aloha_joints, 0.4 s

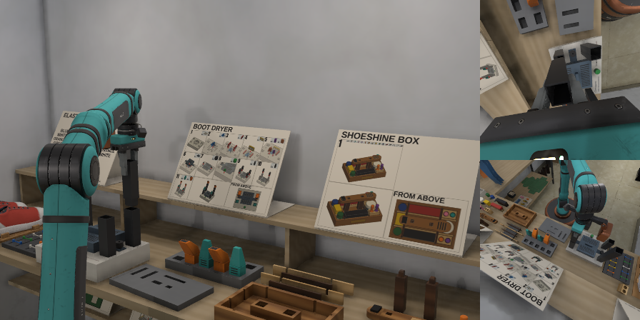R joints -13 11 72 0 97 -58, 745 158 1094, 0 0 -100, -95 33 0, 33. Camera -790 -626 1461, 95 25 -19, 26 -97 0
[-0.228, 0.196, 1.260, -0.003, 1.686, -1.012, 0.30]

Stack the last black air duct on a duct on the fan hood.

[-0.225, 0.194, 1.266, -0.001, 1.681, -1.014, 0.00]
